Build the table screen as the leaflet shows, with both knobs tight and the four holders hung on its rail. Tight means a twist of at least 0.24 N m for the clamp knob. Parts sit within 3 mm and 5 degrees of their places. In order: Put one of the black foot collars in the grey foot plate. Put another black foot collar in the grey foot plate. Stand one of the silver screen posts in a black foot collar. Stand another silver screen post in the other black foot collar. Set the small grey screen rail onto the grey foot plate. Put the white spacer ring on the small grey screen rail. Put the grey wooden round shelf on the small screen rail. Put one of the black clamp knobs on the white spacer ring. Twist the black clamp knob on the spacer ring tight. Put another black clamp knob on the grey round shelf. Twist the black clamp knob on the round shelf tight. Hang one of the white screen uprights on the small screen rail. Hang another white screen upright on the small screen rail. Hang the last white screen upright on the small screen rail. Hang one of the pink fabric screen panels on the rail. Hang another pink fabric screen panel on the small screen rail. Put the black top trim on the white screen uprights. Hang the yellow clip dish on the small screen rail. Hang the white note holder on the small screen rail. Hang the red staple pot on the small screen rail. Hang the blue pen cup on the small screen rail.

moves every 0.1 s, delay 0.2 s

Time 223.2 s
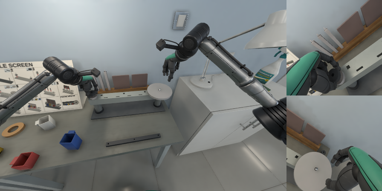C541 R534565363500600500488500599042t515518624i524576625m506576625r490540566l479539560e598553291 L435588351500600500512500401009t500472624i529439625m506456570r490458562l478459555e393566259 E492530

Lt502503500i499494500
L500500500t511507500i491491500
Lt518508500i484491500
Lt518506499i484494500
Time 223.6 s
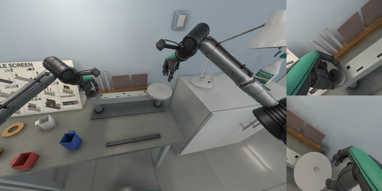C541 R534565363500600500488500599042t515518624i524576625m506576625r490540566l479539560e598553291 L435587351500600500511500401011t495472624i533436626m506456570r490458562l478459555e393566259 E492530

Lt512500499i490501500
Lt505494499i497507499
Lt501489499i500512499
Lt498489498i501511498
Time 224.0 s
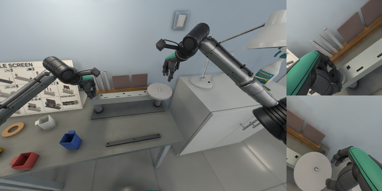C541 R534565363500600500488500599042t515518624i524576625m506576625r490540566l479539560e598553291 L435587351500600500511500401022t514479624i516427626m506456570r490458562l478459555e393566259 E492530

hold
Lt497490498i503508498
Lt495490498i504509498
Lt493489498i506509498
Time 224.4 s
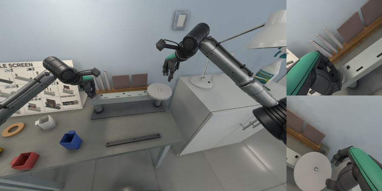C541 R534565363500600500488500599042t515518624i524576625m506576625r490540566l479539560e598553291 L435588351500600500511500401016t515476624i515433626m506456570r490458562l478459555e393566259 E492530

Lt493487499i507510498
Lt493486499i506511498
Lt495485499i504511498
Lt498485498i502511498
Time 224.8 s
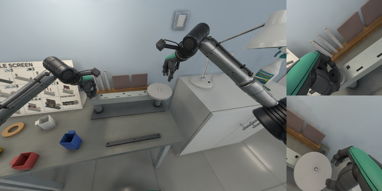C541 R534565363500600500488500599042t515518624i524576625m506576625r490540566l479539560e598553291 L435588351500600500511500401015t508475624i522435626m506456570r490458562l478459555e393566259 E492530

Lt496494499i504502500
Lt496498499i505499500
Lt495500500i504497500
Lt499502500i501495500
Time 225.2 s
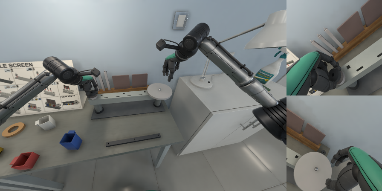C541 R534565363500600500488500599042t515518624i524576625m506576625r490540566l479539560e598553291 L435588351500600500512500401008t499471624i530440626m506456570r490458562l478459555e393566259 E492530

Lt507506500i494492500
Lt516508500i486491500
Lt519508500i483493500
Lt515502500i488498500
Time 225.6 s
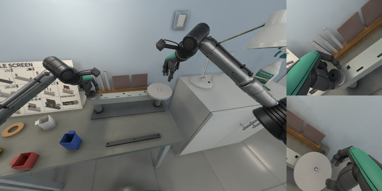C541 R534565363500600500488500599042t515518624i524576625m506576625r490540566l479539560e598553291 L435587351500600500511500401012t497472624i532434626m506456570r490458562l478459555e393566259 E492530

Lt507496499i494505499
Lt502490498i499510499
Lt501489498i501511498
Lt498490499i501509499
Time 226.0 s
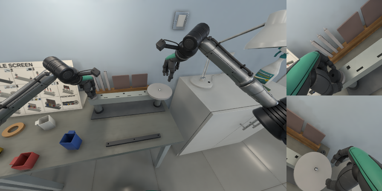C541 R534565363500600500488500599042t515518624i524576625m506576625r490540566l479539560e598553291 L435588351500600500511500401020t516478624i515429626m506456570r490458562l478459555e393566259 E492530

Lt497491498i502509498
Lt495490498i504509498
Lt494489498i506509498
Lt493488498i507510498
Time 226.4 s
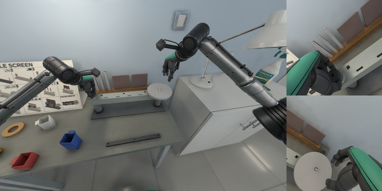C541 R534565363500600500488500599042t515518624i524576625m506576625r490540566l479539560e598553291 L435588351500600500511500401016t515476624i515433626m506456570r490458562l478459555e393566259 E492530

Lt493486498i506511498
Lt495485499i505511498
Lt497485499i503511498
Lt499485499i501510498
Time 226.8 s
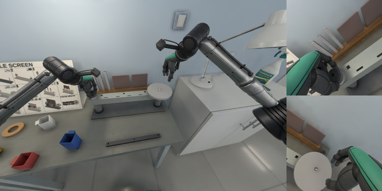C541 R534565363500600500488500599042t515518624i524576625m506576625r490540566l479539560e598553291 L435588351500600500511500401014t506475624i524435626m506456570r490458562l478459555e393566259 E492530

Lt496496499i504500500
Lt495499499i505497500
Lt497501499i504496500
Lt503505500i498493500
